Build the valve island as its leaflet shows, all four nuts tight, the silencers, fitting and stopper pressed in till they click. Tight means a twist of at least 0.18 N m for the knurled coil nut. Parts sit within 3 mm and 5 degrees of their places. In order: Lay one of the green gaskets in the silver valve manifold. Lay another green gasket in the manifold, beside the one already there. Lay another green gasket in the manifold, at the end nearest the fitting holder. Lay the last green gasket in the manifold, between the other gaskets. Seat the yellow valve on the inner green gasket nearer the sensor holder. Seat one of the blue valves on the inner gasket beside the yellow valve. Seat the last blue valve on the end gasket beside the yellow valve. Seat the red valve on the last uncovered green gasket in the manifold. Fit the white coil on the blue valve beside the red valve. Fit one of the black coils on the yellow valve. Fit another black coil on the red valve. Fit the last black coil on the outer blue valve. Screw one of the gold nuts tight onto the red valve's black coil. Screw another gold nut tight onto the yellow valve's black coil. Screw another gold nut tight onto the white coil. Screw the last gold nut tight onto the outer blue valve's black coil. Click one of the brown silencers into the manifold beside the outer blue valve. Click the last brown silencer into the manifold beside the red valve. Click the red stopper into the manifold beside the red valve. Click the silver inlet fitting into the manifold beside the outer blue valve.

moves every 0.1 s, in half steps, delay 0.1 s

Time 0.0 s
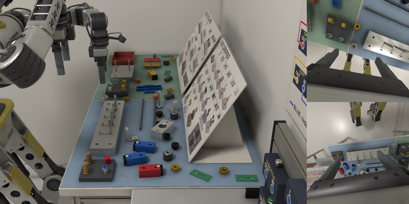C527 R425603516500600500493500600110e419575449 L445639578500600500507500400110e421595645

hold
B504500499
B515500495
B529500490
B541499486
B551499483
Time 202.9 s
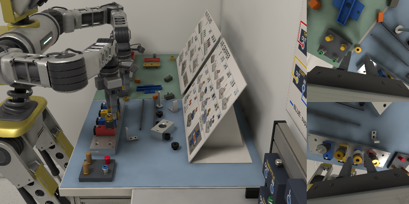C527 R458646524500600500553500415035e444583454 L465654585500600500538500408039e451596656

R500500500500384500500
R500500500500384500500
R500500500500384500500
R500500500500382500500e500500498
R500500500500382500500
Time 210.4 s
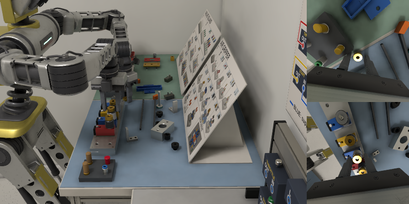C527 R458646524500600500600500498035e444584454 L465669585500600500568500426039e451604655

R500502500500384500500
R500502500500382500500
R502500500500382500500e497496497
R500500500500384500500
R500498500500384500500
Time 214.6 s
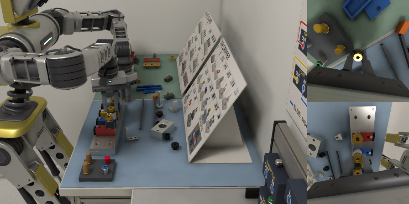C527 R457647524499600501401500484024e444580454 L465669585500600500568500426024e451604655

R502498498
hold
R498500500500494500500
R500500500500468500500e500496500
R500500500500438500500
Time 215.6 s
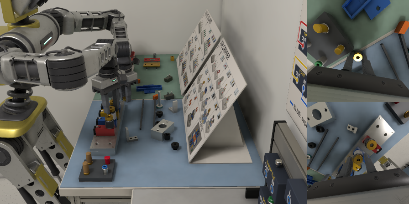C527 R458647524500600500446500416035e444581454 L465669585500600500568500426024e451604655

R500502500500382500500
R500500500500382500500
R500500500500384500500e500500500
R500500500500384500500
R500500500500384500500
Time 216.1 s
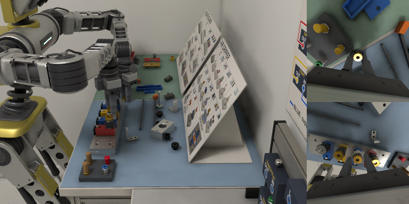C527 R458647524500600500552500414035e444583454 L465669585500600500568500426024e451604655

R500500500500384500500
R500500500500382500500
R500500500500382500500e500500500
R500502500500384502500
R500500500500384502500
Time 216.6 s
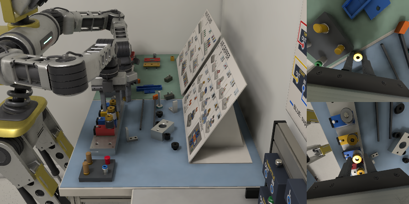C527 R458647524500600500600500510035e444584453 L465669585500600500568500426024e451604655

R500500500500382500500
R500500500500382500500e500500498
R500500500500384500500
R500500500500384500500
R500500500500384500500
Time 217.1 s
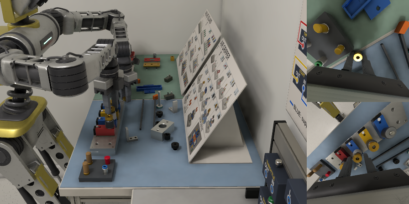C527 R458647524500600500535500594035e444585453 L465669585500600500568500426024e451604655

R500500500502386500500e497500497
R500500500500394500500
R500500500500430500500
R500500500500470500477
R500500500500492500500
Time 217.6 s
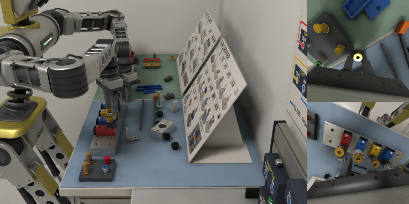C527 R458647524500600500443500582035e444586453 L465669585500600500568500426024e451604655

hold
hold
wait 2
R502500498500532500500 L500488500
R502500498500566500500 L500472500
R502500498500592500500 L502444500
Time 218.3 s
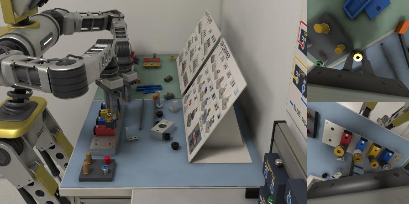C527 R458647524500600500448500585024e444586453 L465668585500600500568500426024e451604655

R502500498498610500500e500492502 L500420500e502456502
R502500498498618500500 L500410500
R502500500500618500500 L500414498500498500500
R502500500500616500500e500496502 L500430498500488500500
R502500500500616500500 L499450496500474500500
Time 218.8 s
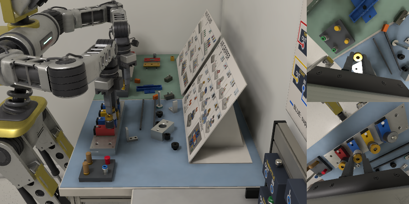C527 R458647524500600500544500590024e444586453 L465647585500600500568500427024e451594656

R502500500500618500500 L498474492500444502500
R502500502500618500500e501494504 L498490490500416502500
R502500502498616500500 L498498490500402500500
R504500501500616500500 L496500491500396500500
R504500501500618500500e500494502 L496500491500392500500
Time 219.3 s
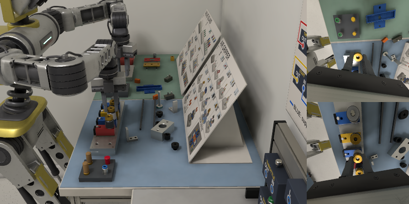C527 R457647524500600500600500499024e444584453 L464640583500600500598500479024e453590654

R504498501500618500500 L496500491500390500500
R504498501500618498500 L498502490500392500500e505488493
R506498501500618498500e498488500 L496502491500392500500
R506498501500618498500 L496500491500390500500
R506498501500616498500 L496500491500390502500
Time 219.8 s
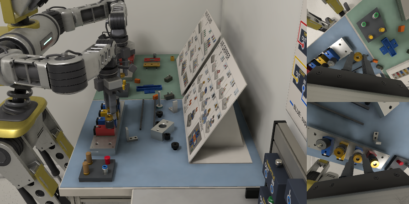C527 R457647524499600500542500409024e444583453 L463640580500600500568500573024e454588652

R506498499500616498500 L498500490500392502500
R506498499500618498500 L496500491500392500500
R506498499498618498500e500486500 L496500491500390500500
R506498499498618500500 L496500491500392500500
R505498497498616500500 L498500490500396500500
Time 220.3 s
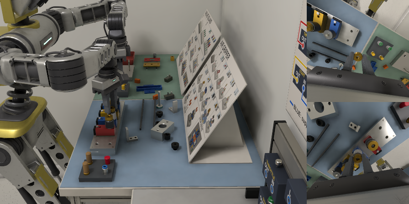C527 R457647524500600501437500422024e444581454 L461640578500600500470500596024e456587650

R505498497498606498500 L498500490500406502500
R505498497498568498500 L498500492500432502500
R505498497498530500514 L497500495500460500500
R505498497500510500511 L499500496500482500500
R500498500500502500500
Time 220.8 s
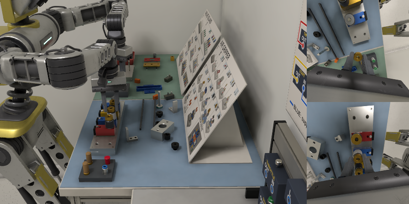C527 R458647524500600500401500488038e444580454 L460640576500600500414500551024e457587648

R498500500
R498500500500494500500
R500500500500468500500
R500500500500438500500
R500500500500410500500e500496500
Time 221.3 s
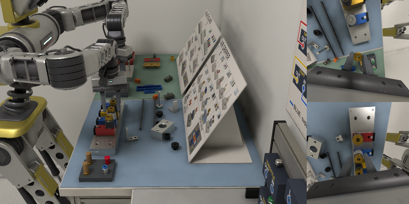C527 R458647524500600501402500478035e444581454 L461640575500600500413500549024e457587647

R500502500500392500500
R500500500500384498500
R500500500500384498500
R500500500500384500500
R500500500500382500500
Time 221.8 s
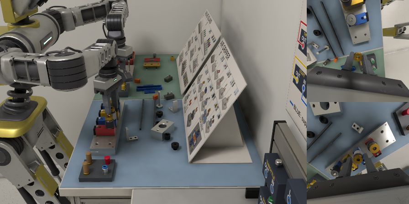C527 R458647524500600500465500406035e444582454 L461640575500600500413500549024e457587647

R500500500500382500500e500500500
R500502500500384500500
R500500500500384500500
R500500500500384500500
R500500500500382500500e500502498
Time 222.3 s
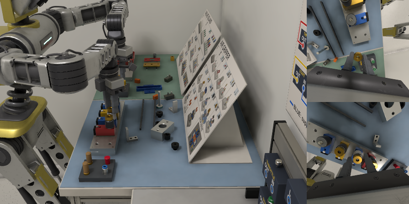C527 R458647524500600500569500428035e444583454 L461640575500600500413500549024e457587647

R500500500500382500500
R500500500500384500500
R500500500500384502500
R500500500500384502500e500500498
R500502500500384500500
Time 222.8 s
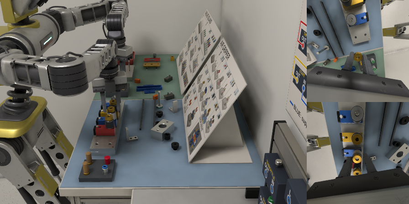C527 R458647524500600500595500531035e444585453 L461640575500600500413500549024e457587647

R500500500500382500500
R500500500500382500500
R500500500500384500500e500500498
R500500500500384500500
R500500500500386500500
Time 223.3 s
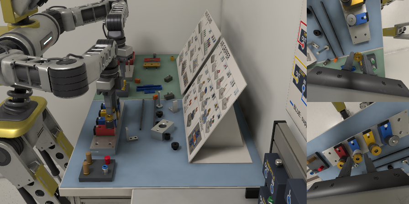C527 R458647524500600500513500599035e444586453 L461640575500600500413500549024e457587647

R500500500500394500500
R500500500500430500500
R500500500500470500477
hold
hold
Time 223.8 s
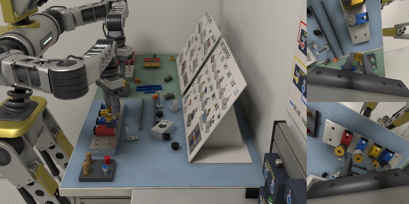C527 R458647524500600500441500581027e444587453 L461640575500600500413500549024e457587647

R502500498500500500500
hold
hold
R502500498500532500500e500494502
R502500498500566500500
